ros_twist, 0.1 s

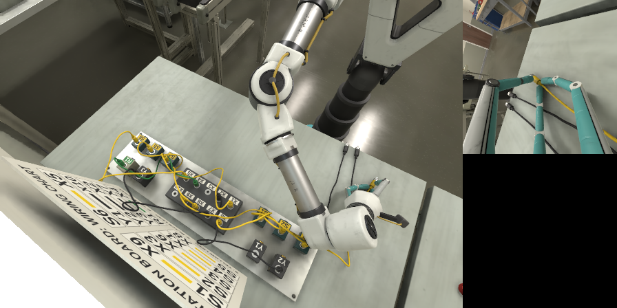R 383 131 14, -73 30 -62, 57 -24 -79, 16, tips 0 -22 200, 9 4 201, -9 5 200. Base. Camera 771 -139 688, -40 -22 -89, -46 89 -2

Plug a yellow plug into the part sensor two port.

twist: {linear: {x: 0.000, y: 0.000, z: 0.000}, angular: {x: 0.00, y: 0.00, z: 0.00}}
gripper: {position: 0.011}
thumb: {thumb_x: 0.000, thumb_y: 0.000, thumb_z: 0.000}
index: {index_x: 0.000, index_y: 0.000, index_z: 0.000}
middle: {middle_x: 0.000, middle_y: 0.000, middle_z: 0.000}
cmd_vel: {linear: {x: 0.000, y: 0.000}, angular: {z: 0.00}}
